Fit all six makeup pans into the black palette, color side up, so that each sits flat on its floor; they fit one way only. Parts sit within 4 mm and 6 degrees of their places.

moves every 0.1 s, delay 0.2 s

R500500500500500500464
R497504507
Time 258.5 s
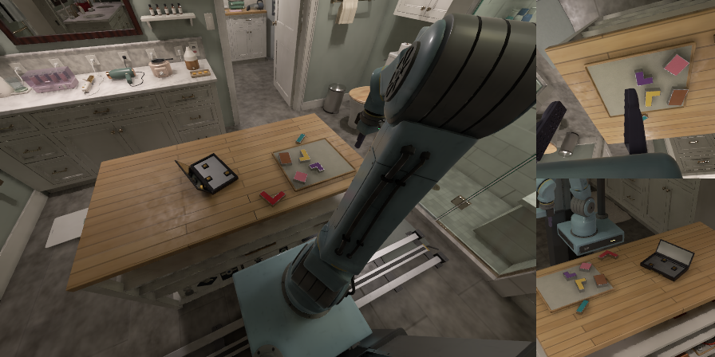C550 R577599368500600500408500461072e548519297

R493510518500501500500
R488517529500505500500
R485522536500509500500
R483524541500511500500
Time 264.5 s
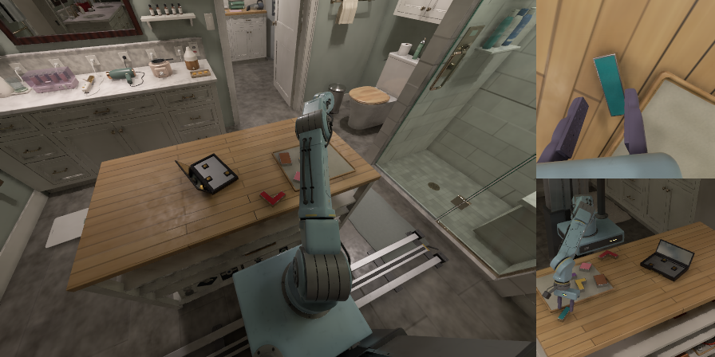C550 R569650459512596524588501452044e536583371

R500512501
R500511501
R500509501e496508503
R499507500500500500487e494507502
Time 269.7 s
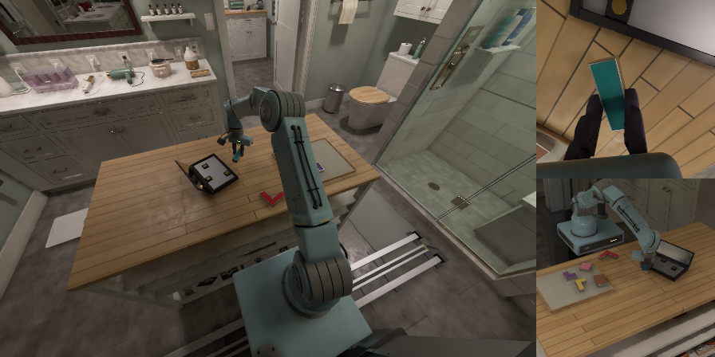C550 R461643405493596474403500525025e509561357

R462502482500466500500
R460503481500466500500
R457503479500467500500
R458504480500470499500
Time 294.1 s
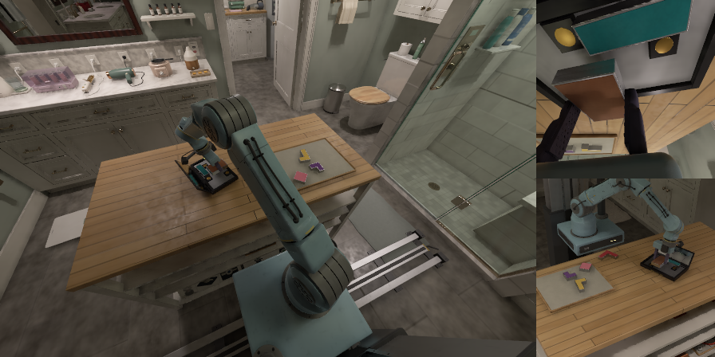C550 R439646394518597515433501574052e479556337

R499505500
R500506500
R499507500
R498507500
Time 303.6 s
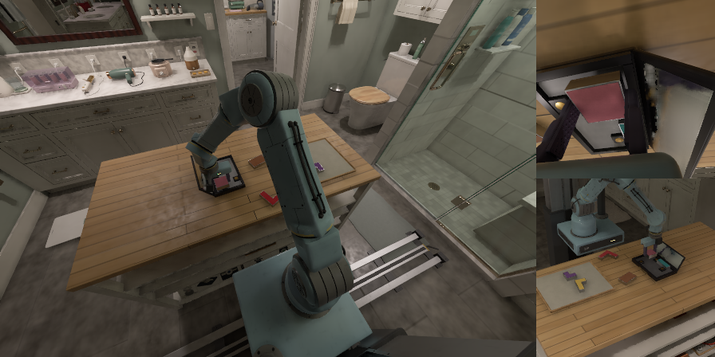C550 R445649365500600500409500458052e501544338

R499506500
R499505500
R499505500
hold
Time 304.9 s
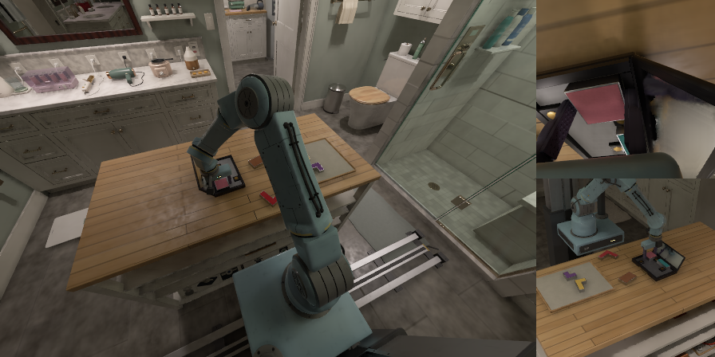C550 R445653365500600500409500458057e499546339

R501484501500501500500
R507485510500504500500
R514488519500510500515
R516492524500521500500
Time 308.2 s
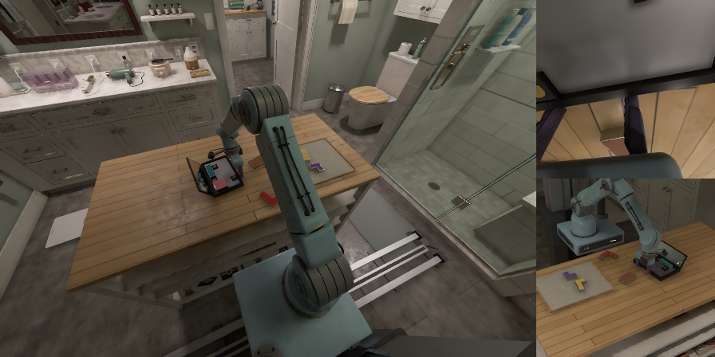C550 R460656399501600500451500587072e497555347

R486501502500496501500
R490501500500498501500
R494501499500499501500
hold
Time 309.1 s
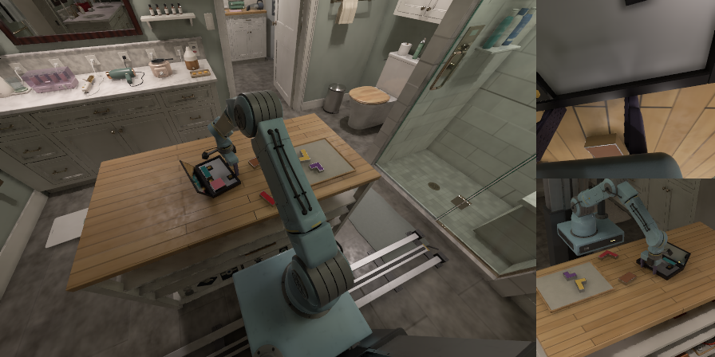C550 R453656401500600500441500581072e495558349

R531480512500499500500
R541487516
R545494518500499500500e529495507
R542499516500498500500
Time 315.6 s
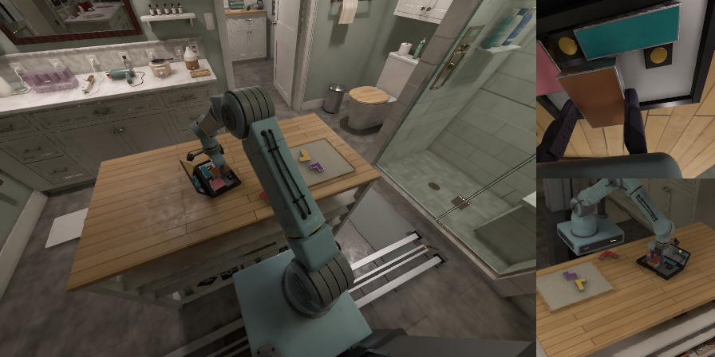C550 R442649390501600500441500581052e489553341

R500506499
R501506500
R501505500e503502504
hold
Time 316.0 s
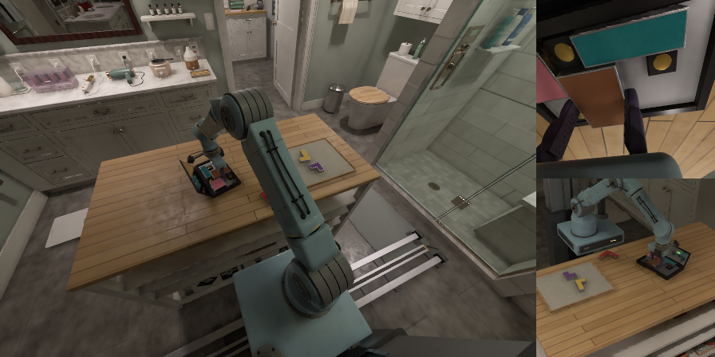C550 R442651390501600500441500581052e489554342

hold
hold
R500501499500500500515
R500501499500500500505
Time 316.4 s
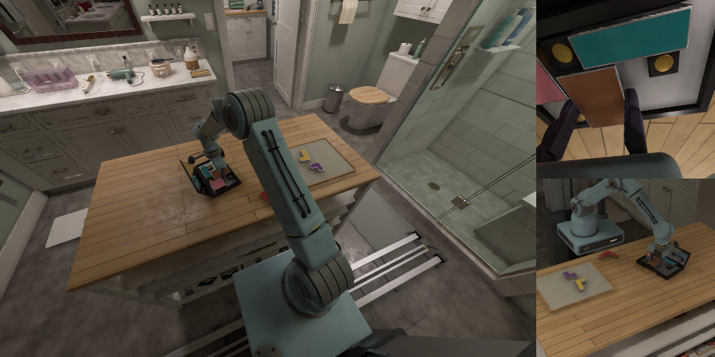C550 R442652390500600500441500581052e489554343

R500501500
hold
R500498500
R499493500
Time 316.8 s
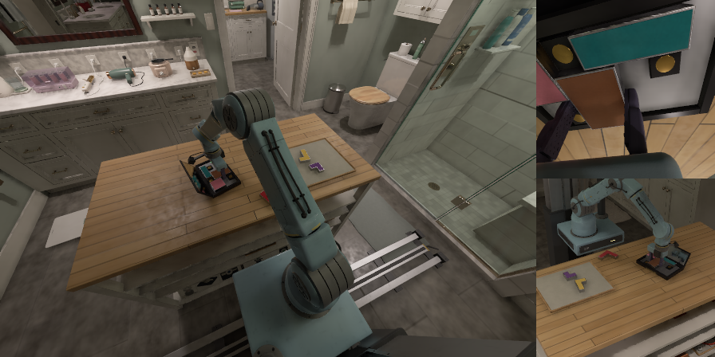C550 R442653390500600500441500581057e489554343

R499489501
R500485501
R507486497
R520490490
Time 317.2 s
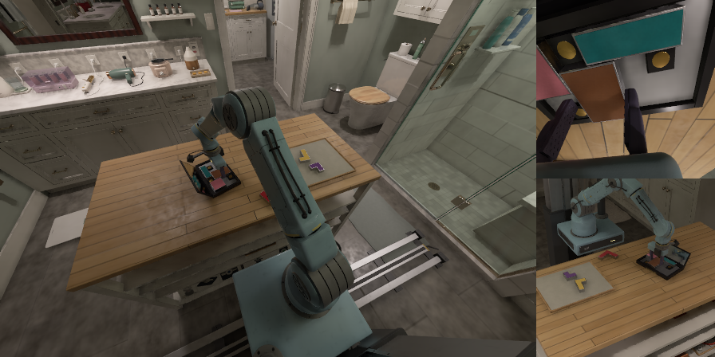C550 R442649390500600500441500581057e490553342

R533495482500499500487
R543498477500498500500
R547500474500497500500
R549500473499496500500
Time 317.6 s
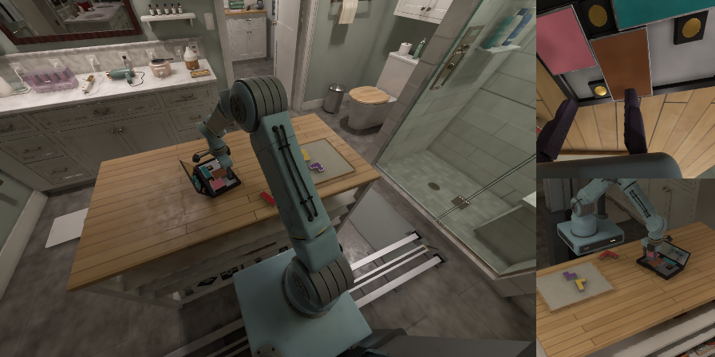C550 R452646385500600501440500580055e495546338

R548500473499495500500
R548501473500495499500
R547502474500496500500
R547502474499496500500
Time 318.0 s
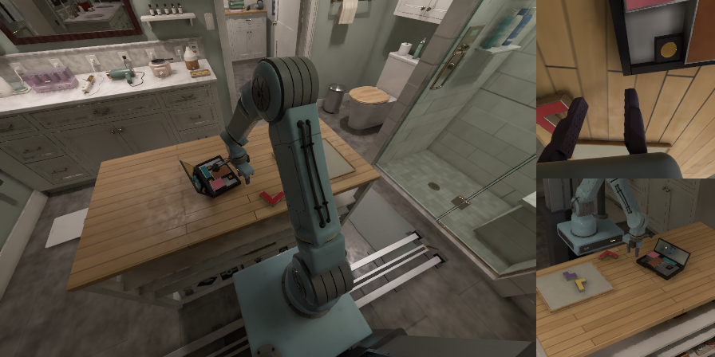C550 R474646373500600500435500576044e508536331

R547503474499496500500e527488486
R544504475500497500500e524490488
R539505479500498499500e519492490
R530506484e513496494
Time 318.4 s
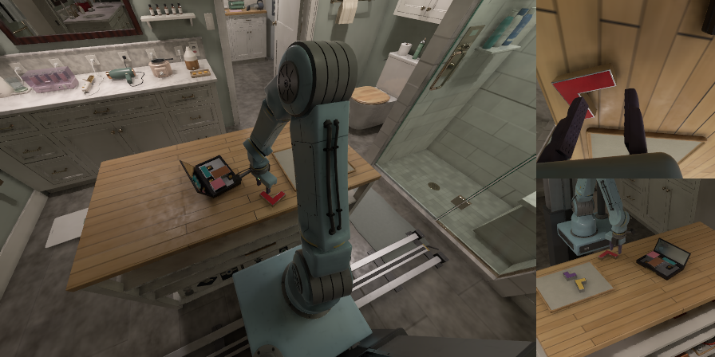C550 R494647362499600500431500572044e519529324

R520506489499499500500e507499498
R511504495e503500500
Re501500501
R501501500
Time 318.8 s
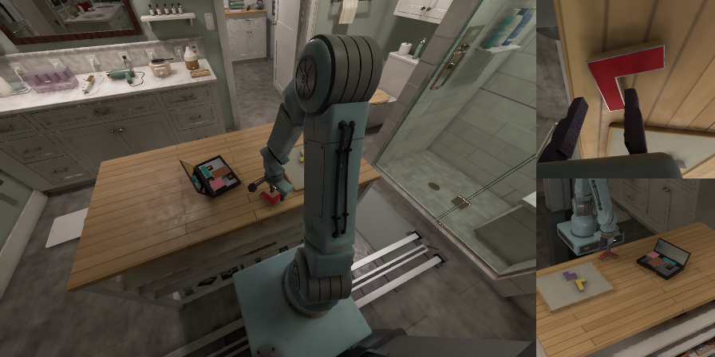C550 R506649356500600500429500571044e525527321

hold
hold
hold
R500504500501500500500
R501509500
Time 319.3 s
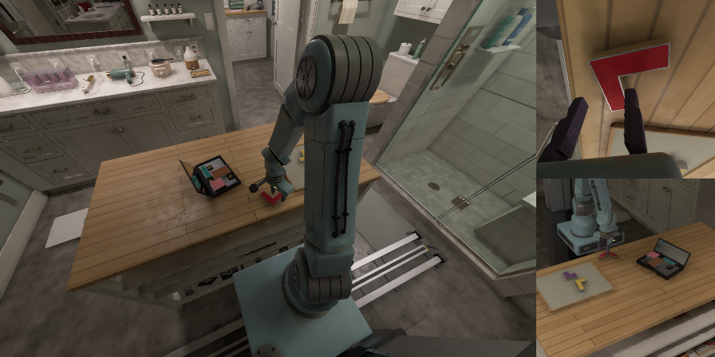C550 R507650355500600500429500571044e526527321

R501511499
R500511499
R501509500
R502506500500500499487
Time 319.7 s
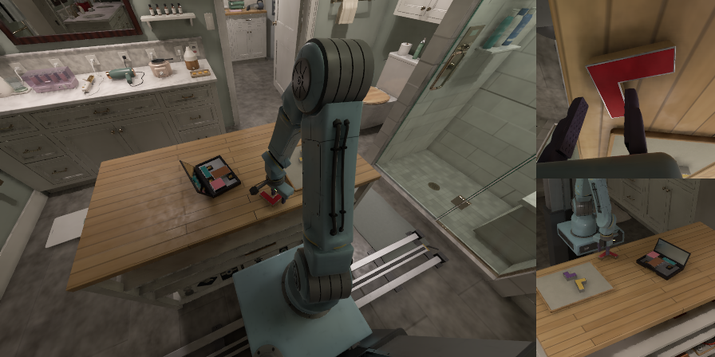C550 R507654355500600500429499571044e524528324

R501503499
R501501498
hold
hold
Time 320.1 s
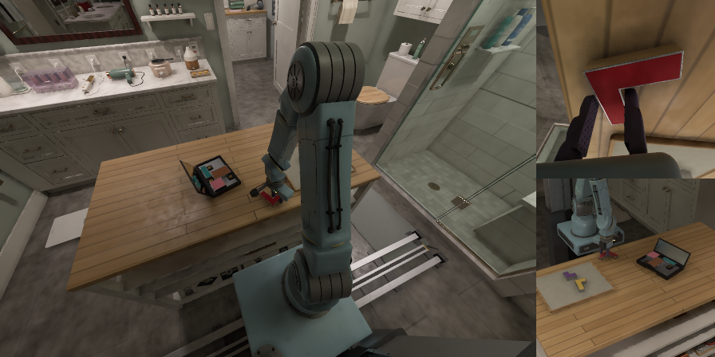C550 R507656355500600500429500571031e523530326

R500500500500500500469
hold
hold
hold
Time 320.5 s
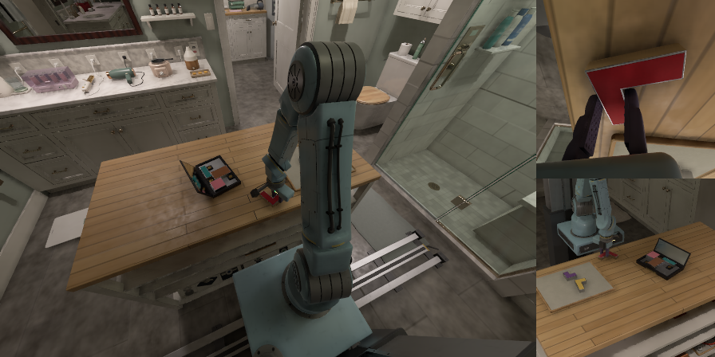C550 R508656355500600500429500571026e523530326

R500499500
R500495500
R500490500
R500482500
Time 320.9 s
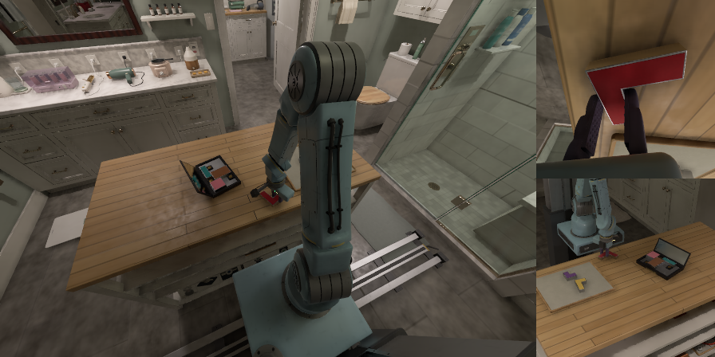C550 R508656355501600500429500571025e523530326

R499477500
R500484500
R500494500
hold
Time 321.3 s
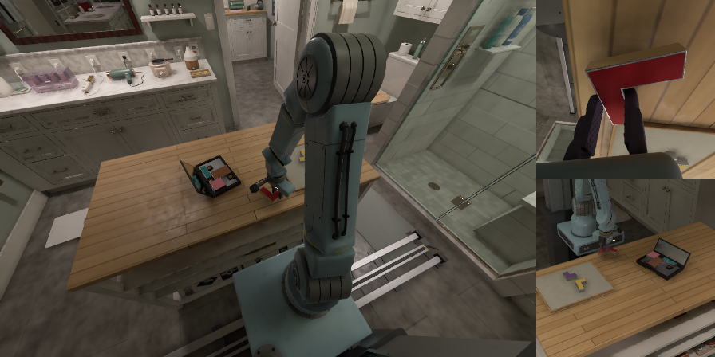C550 R508648355501600501429500571025e525526320

hold
R489496508500498500500
R476492516500494500500
R465491523500486500500
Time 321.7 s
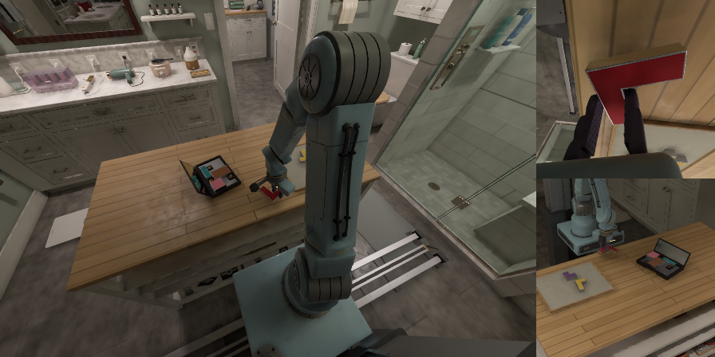C550 R508647355500600500429500571025e526525318

R459493527500479500500e492510519
R456494531500473500500
R455495531500470501500
R454497531500467501500
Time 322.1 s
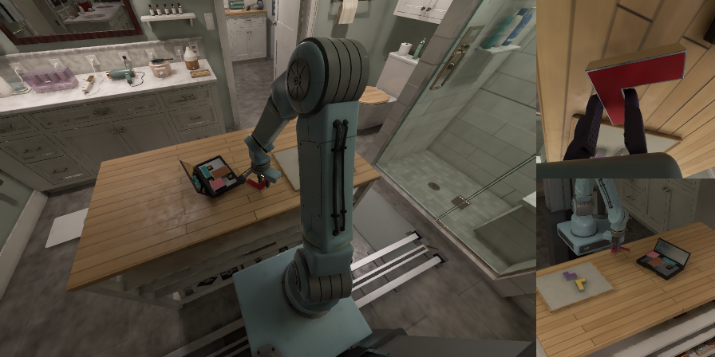C550 R491644366501600500414501551025e522528323

R455499531500466500500
R455499531500465500500
R456500531501466500500
R456501531501468500500
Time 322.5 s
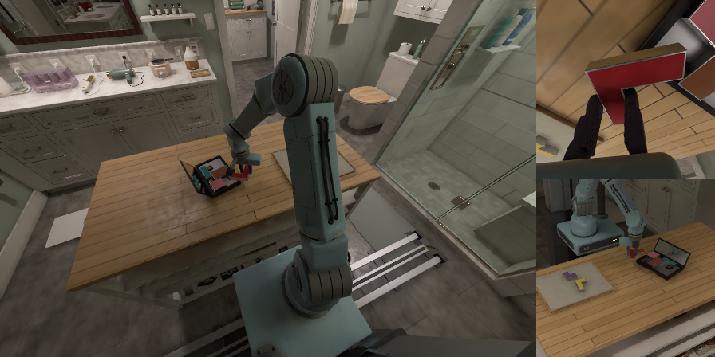C550 R474642377500600500400500510025e517536335

R455502531500469500500
R457504529500473501500
R461506526500479501500
R470507520501487500500
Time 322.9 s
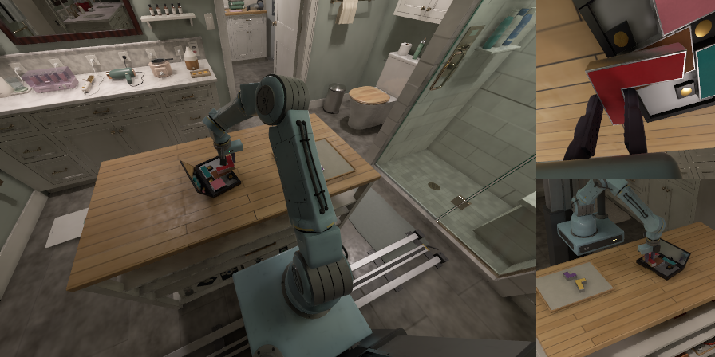C550 R452643392501600500410500457025e508549346

R478508515501494500500
R488506508
R495504504
hold
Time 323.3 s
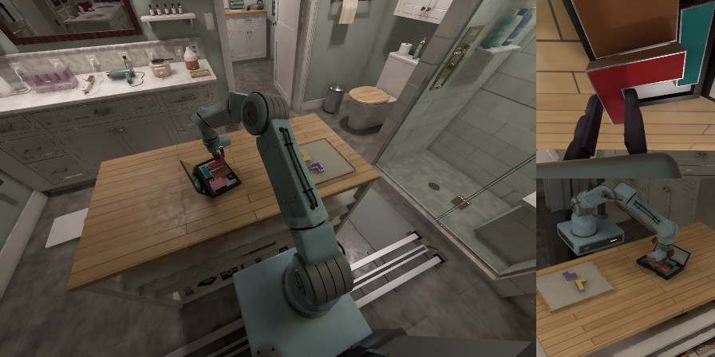C550 R440646400500600500419500442025e499561353

hold
hold
R500500500500499500500
R500502500
R501505500
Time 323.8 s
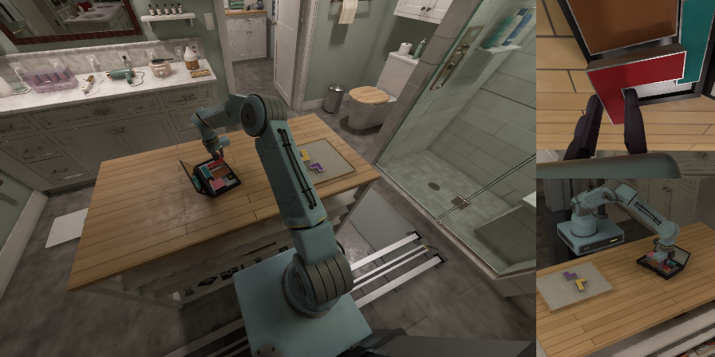C550 R439646401500600501419500442025e497562354

R501506499
R500506498
R499507498e502504503
R499507499
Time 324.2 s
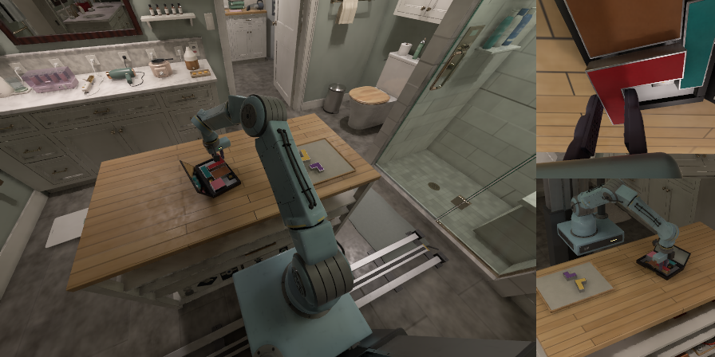C550 R440648401500600501419500441025e497563354

R501507500
R501505500
R500504500
R500503500
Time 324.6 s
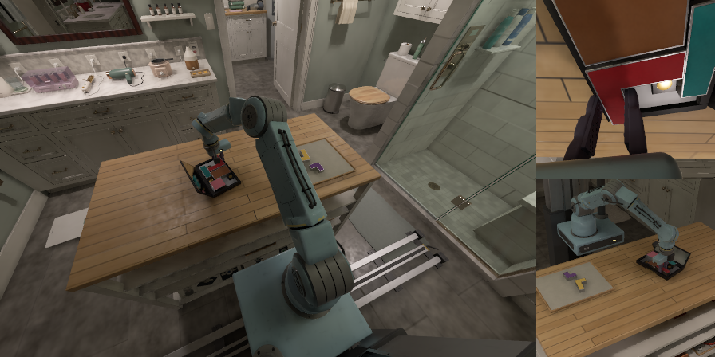C550 R439651400500600501419500441025e498564355

R500501500
hold
R500500500500500500500
R500501500500500500514
R500501500500500500505
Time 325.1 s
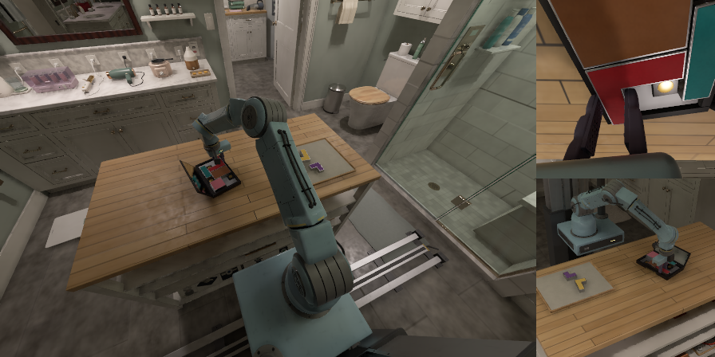C550 R440652400500600501419500441025e498565355

hold
hold
R500499500
R500496500
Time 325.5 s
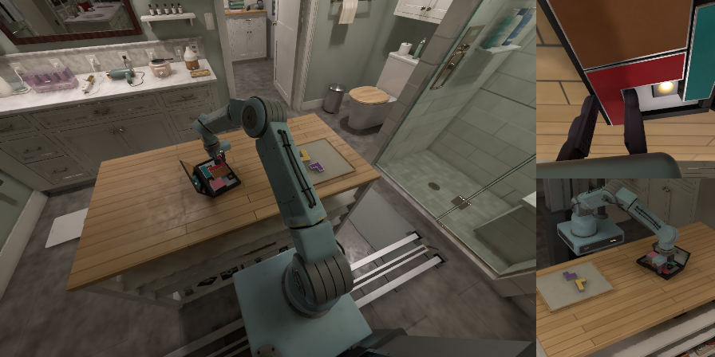C550 R440652400500600500419500441030e498565356

R499491500
R499486500
R502484500
R514487502500501500500
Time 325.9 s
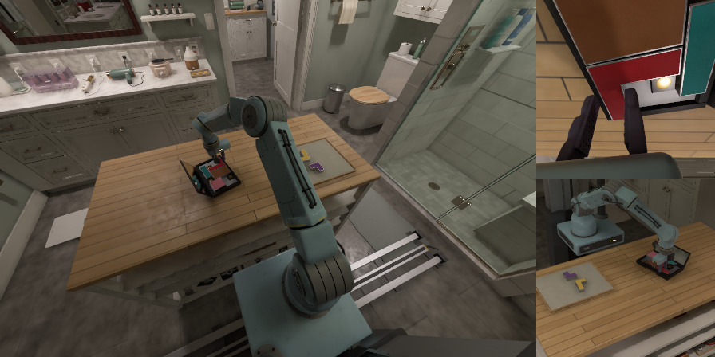C550 R439651400500600501419500441030e498564355

R528492504500501500514
R541496506500503500500
R548497507500504500500
R552497507500505500500
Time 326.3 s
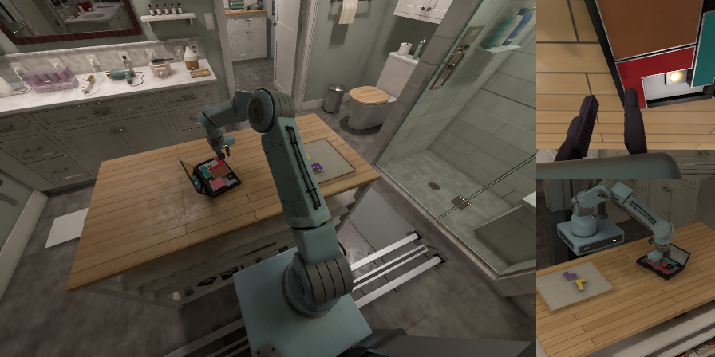C550 R448645401500600501418500442036e502559354

R552498507500506500500e535488498
R552499507499506500500
R552500508499506500500
R552500508500507500500
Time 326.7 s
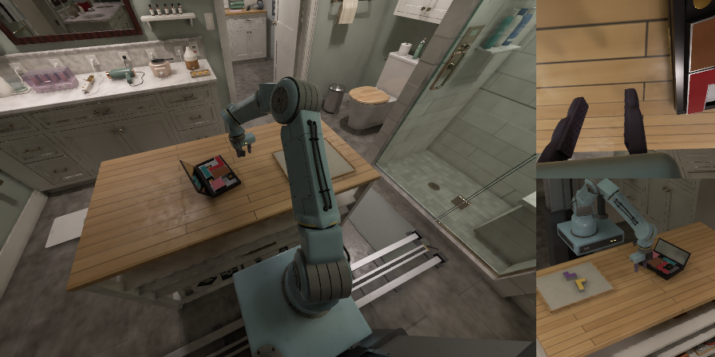C550 R467644404500600501414500448044e517553353

R552500507500507499500
R552501507500507499500
R553501508500507500500
R552501508500507500500
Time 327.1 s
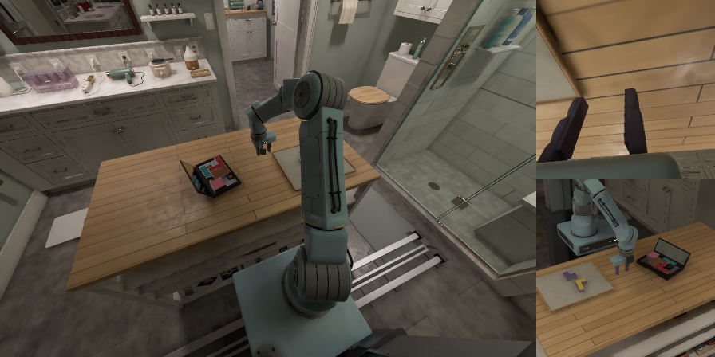C550 R490644408500600500410500457044e529549351

R552501508499507500500e529500498
R552501508500506500500e529502498
R552502508500506500500e527502497
R549502506500505500500e524503498
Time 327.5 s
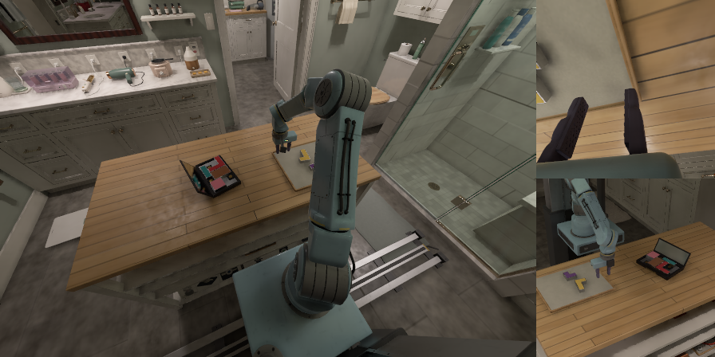C550 R516644412500600500405500468044e542548350

R544503506500504500500e522504499
R537505505
R528506503500501499500
R516505502
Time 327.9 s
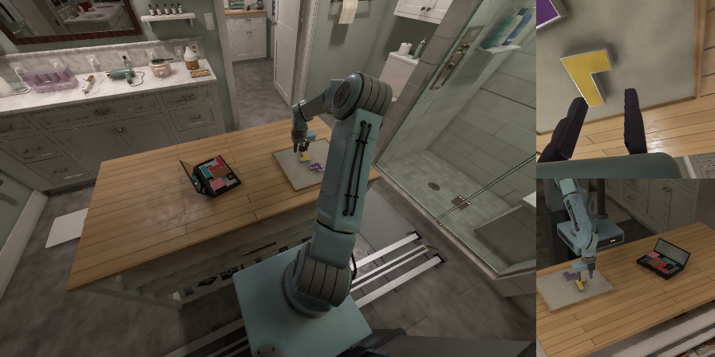C550 R536646415500600500403500475044e552550349

R506503501
hold
R501500500
hold
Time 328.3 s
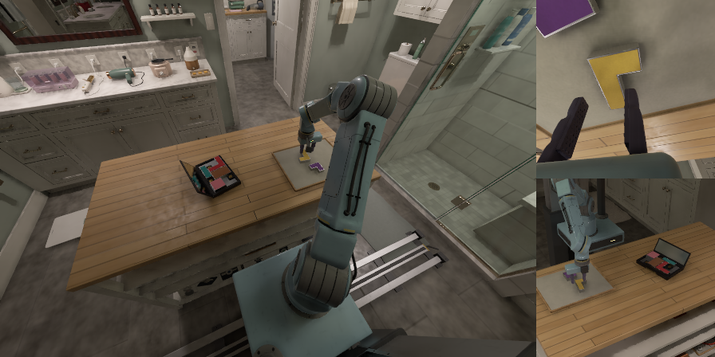C550 R542648415500600500403500475044e556551349

R500500500
R500501500
R500505500
R501509500500500501500
R501512500
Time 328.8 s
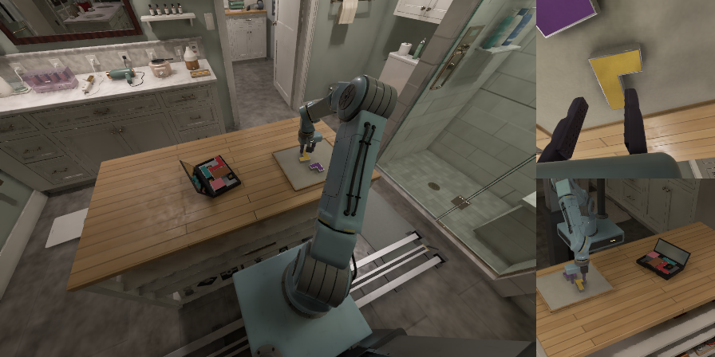C550 R542648415500600500403500475044e556551349

R501512500
R500509500
R501506500500500500487
R502503500
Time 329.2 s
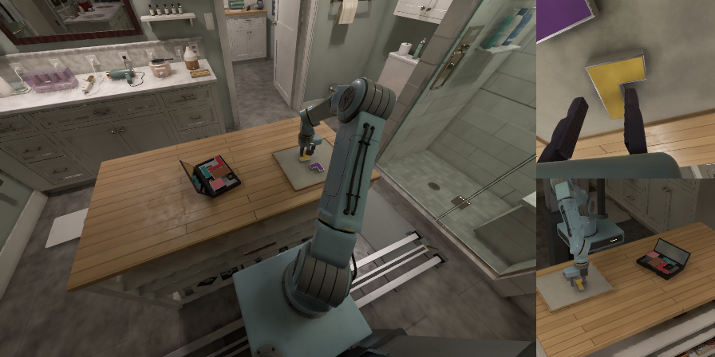C550 R543652415499600500403500475044e557554351

R502502501
hold
R501500500500500500469
hold
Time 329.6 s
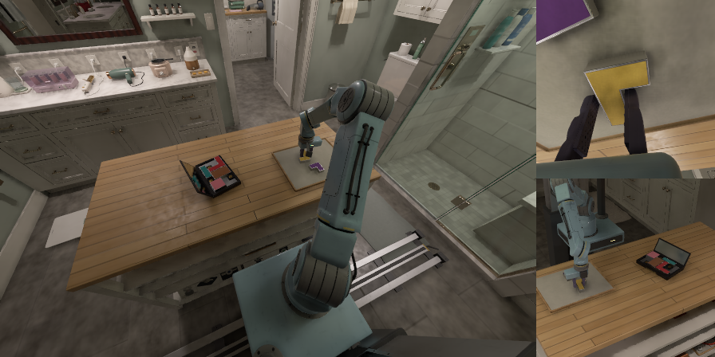C550 R543654416499600500403499475031e557555351

hold
hold
R500497500
R500492500
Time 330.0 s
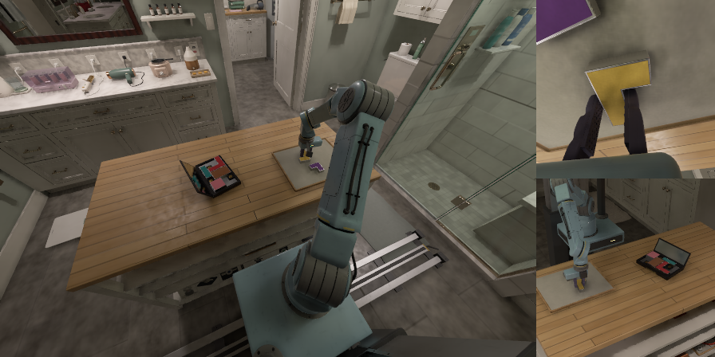C550 R543654416499600500403499475026e558555351

R499485500
R499478500
R500480500
R500490500
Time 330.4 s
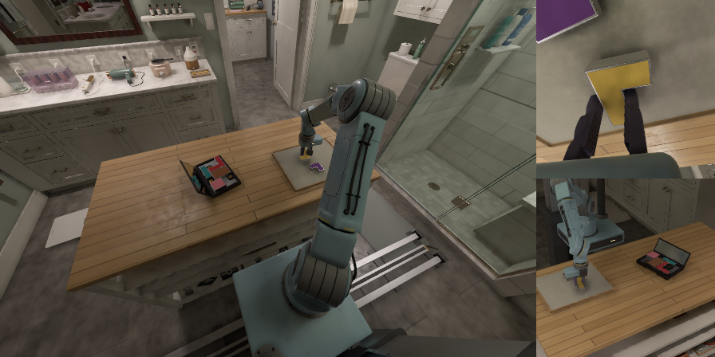C550 R543652416499600500403499475025e557553350

hold
hold
hold
R487499498500498500500
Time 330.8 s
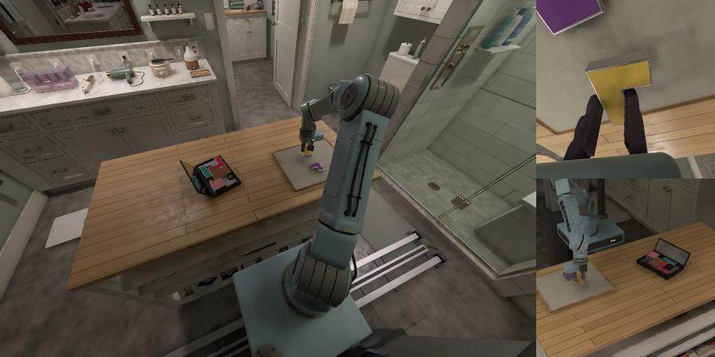C550 R543646416499600500403500475025e557550348

R472499496500495500500
R459499494500489499500e485497502
R452499492500482500500
R448498492500477500500
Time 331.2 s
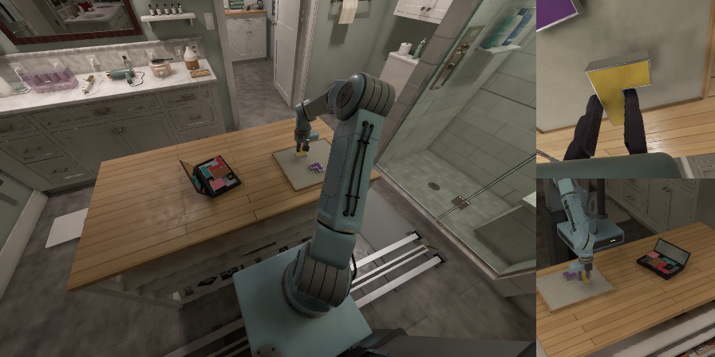C550 R535645415500600500405500470025e554550348

R447498492500474500500
R445498492500472500500
R445498492500470500500
R446498492500469500500
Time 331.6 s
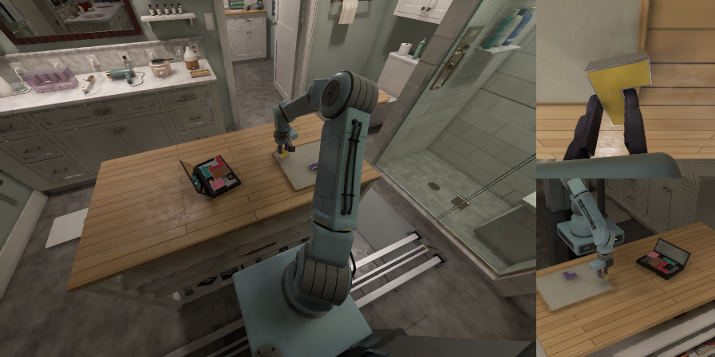C550 R513645411500600500421500438025e546549350

R447498492500468500500
R447498492500467500500e479509509
R447498492500467500500e478511509
R448499492500468500500
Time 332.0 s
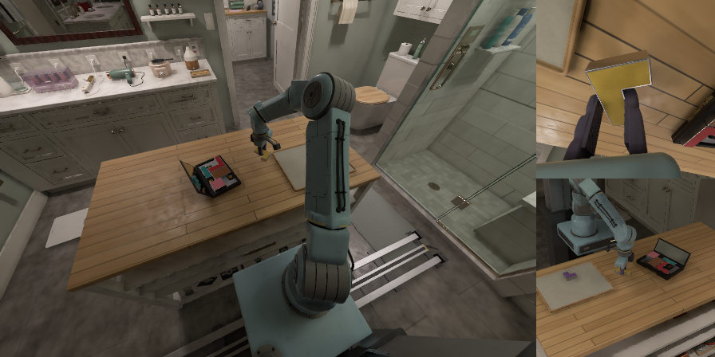C550 R489644407500600500459500409025e535551353

R447499492500468501500
R446498492500469501500
R447498492500471500500
R447499492500473500500
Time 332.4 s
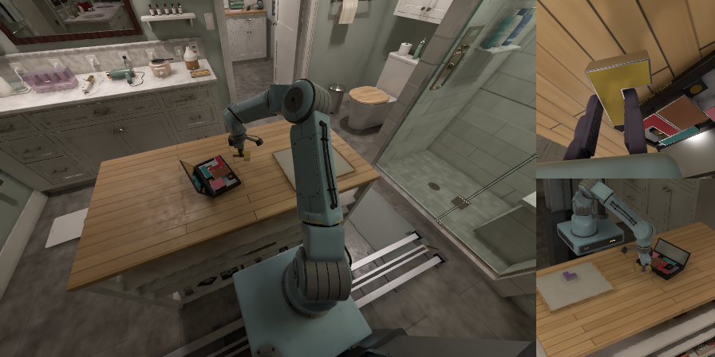C550 R466643403500600500507500400025e524556356

R448500492501474500500
R450503493501478500500e467520504
R455506493500483501500
R466508495500489501500
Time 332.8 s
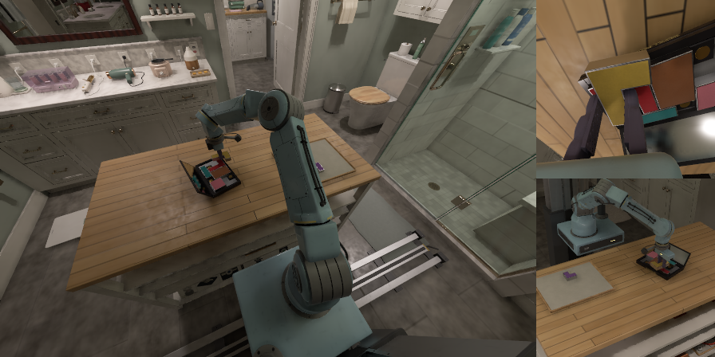C550 R443643400500600500546500411025e509562358

R475508496500495500500
R485506498500498500500
R494503500
R499500500
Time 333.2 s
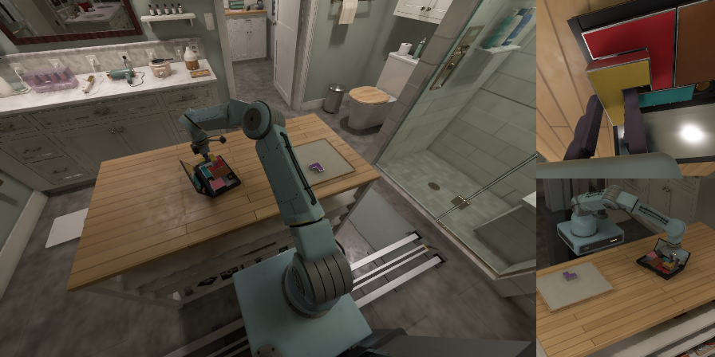C550 R429646398500600500558500419025e497570359

hold
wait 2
R501501500
R501503499
R501505499
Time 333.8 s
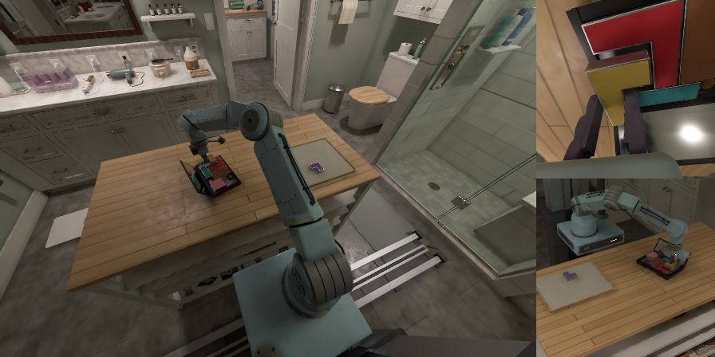C550 R428647398500600500559500419025e496571359

R500506500
R501507500
R502507499
R502506499
